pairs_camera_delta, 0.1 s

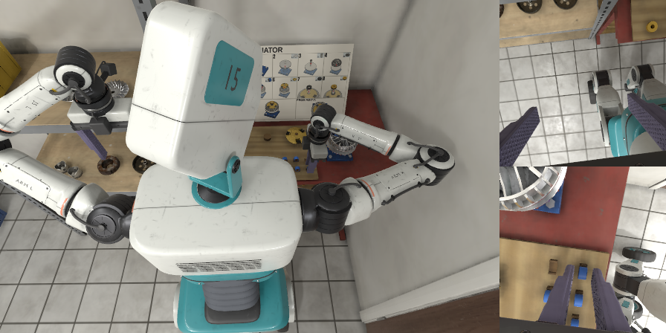R 223 -1 1040, 2 55 83, 2 83 -55, 26. L -312 -37 729, 2 55 83, 100 -5 0, 128. Base. Camera 912, -2 -55 -83

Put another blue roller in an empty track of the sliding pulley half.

R: position x=+0 y=+0 z=+0 rotation rx=+0.1 ry=+0.0 rz=+0.0 grip=-26 | L: position x=+0 y=+0 z=+0 | base forward=+0 left=+0 turn_left=+0.0
